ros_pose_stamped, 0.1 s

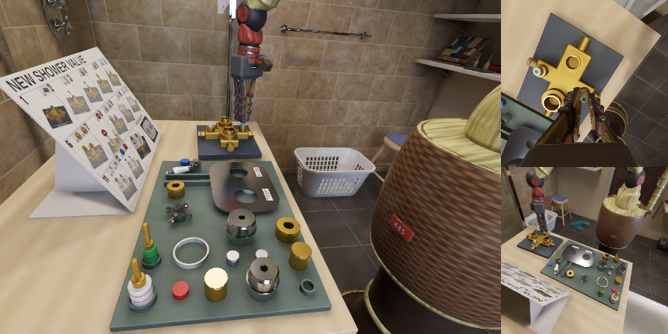R 460 -457 99, 2 1 -100, -86 -50 -2, 13. Camera 631 310 372, -23 -83 -51, -97 22 8
pose: {position: {x: 0.4600, y: -0.4567, z: 0.0988}, orientation: {x: -0.866, y: 0.499, z: -0.005, w: 0.010}}
gripper: {position: 0.0127}

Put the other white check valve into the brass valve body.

pose: {position: {x: 0.4598, y: -0.4565, z: 0.0960}, orientation: {x: -0.866, y: 0.499, z: -0.005, w: 0.010}}
gripper: {position: 0.0091}
